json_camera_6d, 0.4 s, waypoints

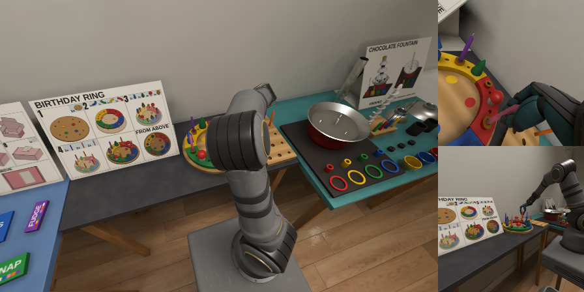R 72 -114 741, -5 59 80, -39 -75 53, 3, tips 12 28 104, 17 45 106, 3 42 103. Base. Camera 617, 0 -63 -78
{"arm": {"position": [0.072, -0.114, 0.741], "rotation": [-0.918, 0.291, -0.270, -0.394, -0.750, 0.532], "gripper": 0.003, "thumb": [0.012, 0.028, 0.104], "index": [0.017, 0.045, 0.106], "middle": [0.003, 0.042, 0.103]}, "base": [0.000, 0.000, 0.000]}

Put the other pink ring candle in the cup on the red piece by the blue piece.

{"arm": {"position": [0.072, -0.108, 0.749], "rotation": [-0.918, 0.292, -0.267, -0.393, -0.743, 0.541], "gripper": 0.000, "thumb": [0.015, 0.038, 0.101], "index": [0.017, 0.036, 0.102], "middle": [0.003, 0.042, 0.103]}, "base": [0.000, -0.001, 0.000]}
